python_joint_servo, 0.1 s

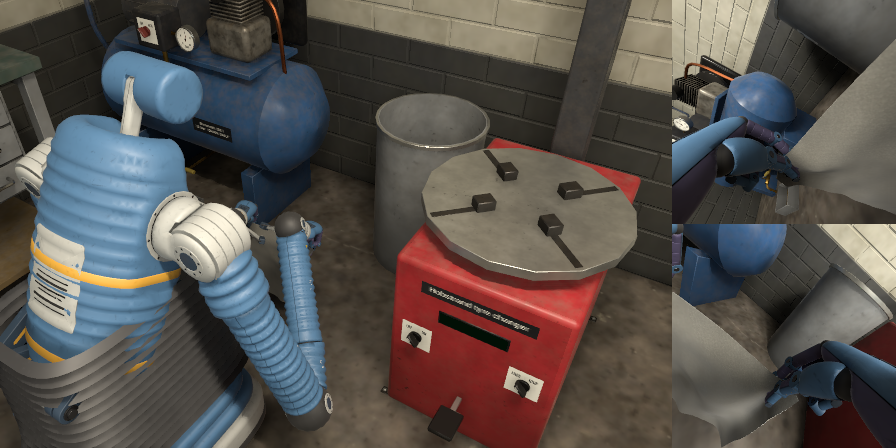R joints 30 22 -28 133 1 -85 38, 601 -116 371, 10 10 -99, 99 0 10, 0, tips 17 34 144, 26 44 143, 6 44 143, -9 36 57. L joints 41 24 -52 129 -36 -104 52, 599 121 373, 28 36 -89, -90 -22 -38, 0, tips 13 -38 143, 25 -47 144, 4 -47 141, -10 -36 57. Torso joints 30. Camera -512 -952 1584, 66 43 -62, 54 -84 -1
right.servo_j([0.531, 0.384, -0.481, 2.328, 0.020, -1.492, 0.664])
right.gripper.move(0.000)
right.move_thumb(0.017, 0.034, 0.144)
right.move_index(0.026, 0.044, 0.143)
right.move_middle(0.006, 0.044, 0.143)
right.move_ring(-0.009, 0.036, 0.057)
left.servo_j([0.717, 0.425, -0.916, 2.250, -0.636, -1.821, 0.913])
left.gripper.move(0.000)
left.move_thumb(0.013, -0.038, 0.143)
left.move_index(0.025, -0.047, 0.144)
left.move_middle(0.004, -0.047, 0.141)
left.move_ring(-0.010, -0.036, 0.057)
torso.move(0.030)

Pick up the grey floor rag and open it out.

right.move_thumb(0.019, 0.078, 0.133)
right.move_index(0.017, 0.025, 0.132)
right.move_middle(0.004, 0.023, 0.129)
left.move_thumb(0.019, -0.081, 0.131)
left.move_index(0.018, -0.026, 0.132)
left.move_middle(0.005, -0.030, 0.131)
left.move_ring(-0.009, -0.035, 0.058)
